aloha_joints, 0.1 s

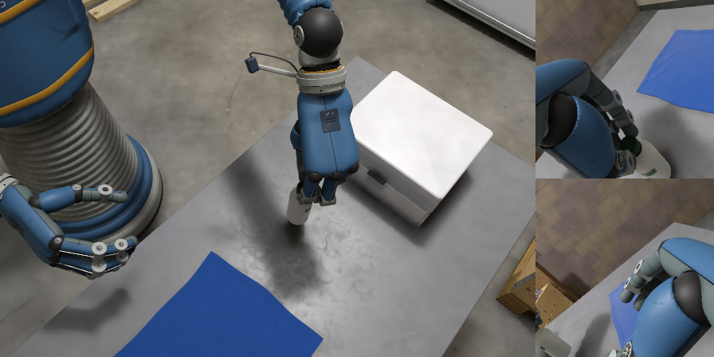R joints 113 30 22 124 -26 65 43, 697 -123 166, 47 81 -34, 87 -50 0, 84, tips 26 20 198, 37 130 200, 7 130 199, -22 131 194. L joints 103 24 62 56 -61 -42 -8, 928 192 198, -1 -1 -100, -85 53 1, 14, tips 23 -53 197, 43 -97 201, 11 -88 197, -18 -69 90. Torso joints 305. Camera 1142 -228 993, -31 40 -86, 74 67 5
[1.806, 0.420, 1.076, 0.971, -1.064, -0.736, -0.148, 0.09, 0.023, -0.053, 0.197, 0.043, -0.097, 0.201, 0.011, -0.088, 0.197, -0.018, -0.069, 0.090, 1.970, 0.527, 0.384, 2.158, -0.449, 1.141, 0.755, 0.55, 0.026, 0.020, 0.198, 0.037, 0.130, 0.200, 0.007, 0.130, 0.199, -0.022, 0.131, 0.194, 0.305]

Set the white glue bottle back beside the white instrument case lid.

[1.769, 0.399, 1.078, 0.818, -1.045, -0.759, -0.181, 0.00, 0.032, -0.077, 0.190, 0.038, -0.076, 0.193, 0.011, -0.087, 0.197, -0.018, -0.069, 0.090, 1.970, 0.528, 0.384, 2.157, -0.452, 1.141, 0.756, 0.55, 0.026, 0.019, 0.198, 0.037, 0.130, 0.199, 0.007, 0.130, 0.199, -0.022, 0.131, 0.194, 0.305]
